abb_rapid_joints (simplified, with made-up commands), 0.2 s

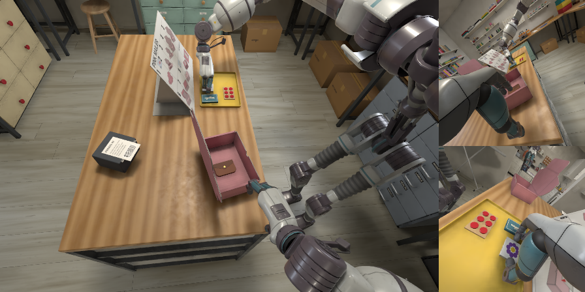R joints 112 86 -113 95 -49 56 90, 537 -538 830, 1 2 -100, 25 97 2, 30, tips 24 24 136, 24 92 136, 9 55 83. L joints 62 59 -41 119 104 -62 -47, 555 147 949, 1 -26 -97, -4 96 -26, 95, tips 21 0 153, 30 -116 155, 6 -116 154. Torso joints 458. Base. Camera 774 295 1574, -21 -52 -83, -96 29 6
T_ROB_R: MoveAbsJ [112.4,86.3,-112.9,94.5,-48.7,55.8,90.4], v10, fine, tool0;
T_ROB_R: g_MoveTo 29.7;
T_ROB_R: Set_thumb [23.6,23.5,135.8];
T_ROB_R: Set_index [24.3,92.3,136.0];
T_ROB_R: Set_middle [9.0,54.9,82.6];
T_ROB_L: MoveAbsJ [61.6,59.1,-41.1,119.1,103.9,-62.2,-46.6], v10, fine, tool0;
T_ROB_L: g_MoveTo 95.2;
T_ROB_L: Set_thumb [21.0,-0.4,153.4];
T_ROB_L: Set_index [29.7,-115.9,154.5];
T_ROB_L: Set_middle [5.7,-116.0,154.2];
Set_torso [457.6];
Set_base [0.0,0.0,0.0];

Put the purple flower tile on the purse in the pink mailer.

T_ROB_R: MoveAbsJ [112.6,86.6,-112.5,94.9,-49.1,56.3,90.9], v30, fine, tool0;
T_ROB_R: g_MoveTo 14.2;
T_ROB_R: Set_thumb [23.6,26.4,135.7];
T_ROB_R: Set_index [24.4,89.6,134.9];
T_ROB_R: Set_middle [9.0,54.9,82.5];
T_ROB_L: MoveAbsJ [61.6,59.2,-41.1,119.2,103.9,-62.2,-46.6], v10, fine, tool0;
T_ROB_L: g_MoveTo 95.0;
T_ROB_L: Set_thumb [21.0,-0.5,153.5];
T_ROB_L: Set_middle [5.7,-115.9,154.2];
